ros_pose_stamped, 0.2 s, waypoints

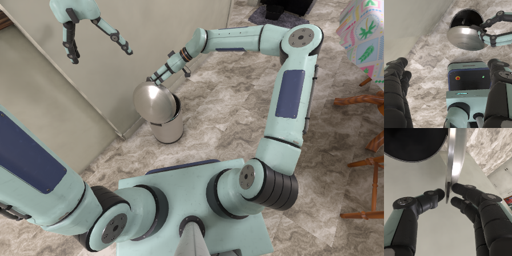R 629 61 585, -2 79 -61, -81 34 47, 12, tips 0 -18 177, 15 16 178, -15 17 178. L 566 216 802, 0 0 -100, 0 -100 0, 152, tips 0 92 177, 15 -91 178, -15 -91 178. Camera 33 -11 1167, 45 -8 -89, -17 -98 0
right_pose: {position: {x: 0.6289, y: 0.0606, z: 0.5848}, orientation: {x: -0.413, y: 0.795, z: 0.398, w: 0.195}}
right_gripper: {position: 0.0118}
right_thumb: {thumb_x: 0.0000, thumb_y: -0.0178, thumb_z: 0.1767}
right_index: {index_x: 0.0152, index_y: 0.0164, index_z: 0.1780}
right_middle: {middle_x: -0.0152, middle_y: 0.0165, middle_z: 0.1780}
left_pose: {position: {x: 0.5658, y: 0.2163, z: 0.8016}, orientation: {x: 1.000, y: 0.000, z: 0.000, w: 0.000}}
left_gripper: {position: 0.1523}
left_thumb: {thumb_x: 0.0000, thumb_y: 0.0921, thumb_z: 0.1766}
left_index: {index_x: 0.0152, index_y: -0.0906, index_z: 0.1780}
left_middle: {middle_x: -0.0152, middle_y: -0.0906, middle_z: 0.1780}

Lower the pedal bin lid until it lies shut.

right_pose: {position: {x: 0.6665, y: 0.0440, z: 0.5548}, orientation: {x: -0.344, y: 0.786, z: 0.481, w: 0.180}}
right_gripper: {position: 0.0116}
right_thumb: {thumb_x: 0.0000, thumb_y: -0.0176, thumb_z: 0.1765}
right_index: {index_x: 0.0152, index_y: 0.0170, index_z: 0.1775}
right_middle: {middle_x: -0.0152, middle_y: 0.0161, middle_z: 0.1776}
left_pose: {position: {x: 0.5656, y: 0.2163, z: 0.8018}, orientation: {x: 1.000, y: 0.000, z: 0.000, w: 0.000}}
